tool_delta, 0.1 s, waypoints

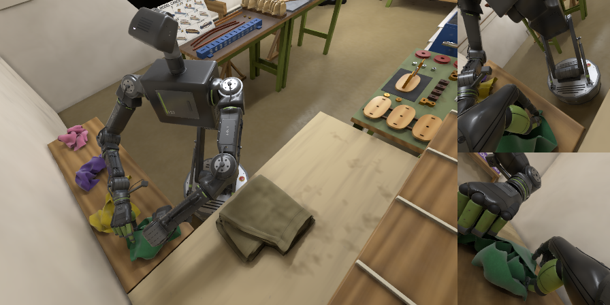R -460 826 243, 21 77 -61, 25 -64 -72, 24, tips 15 20 125, 15 74 126, 6 44 74, -10 40 66, -22 39 59. L -318 847 303, -1 100 0, 33 0 -94, 0, tips 15 -36 125, 17 -50 125, 6 -45 63, -10 -42 56, -22 -42 51. Base. Camera 864, -8 79 60, 99 10 0

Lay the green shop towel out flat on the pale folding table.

R500501497500500499494t500506500i500494500m500500500r500500500l500500500 L500500501500501499501t501484495i502513495m500500501r499500500l501501501 B500500499
